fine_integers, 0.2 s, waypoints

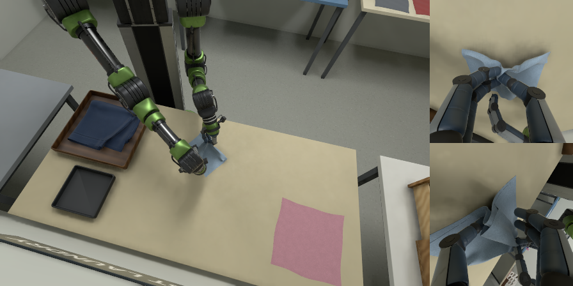R 466 201 41, -73 -2 -68, -63 -37 68, 44, tips 0 -31 146, 12 30 146, -12 30 146. L 414 262 76, 4 -7 -100, 86 51 0, 0, tips 0 4 143, 12 -8 144, -12 -7 146. Base. Camera 922 214 1016, -46 7 -88, 9 100 3
46622,20074,4113,20932,-14062,-8961,4386,0,-3128,14558,1152,2979,14625,-1152,2957,14635,41374,26217,7564,15258,26642,-632,0,0,353,14348,1152,-845,14379,-1151,-651,14611,0,0,0

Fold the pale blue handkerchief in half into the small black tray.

46242,20143,4125,20831,-14061,-9132,4378,0,-3136,14553,1152,2991,14619,-1151,2969,14628,41375,26222,7562,15289,26684,-600,0,0,-1948,12822,1151,452,13823,-1152,1530,13518,11,-45,5
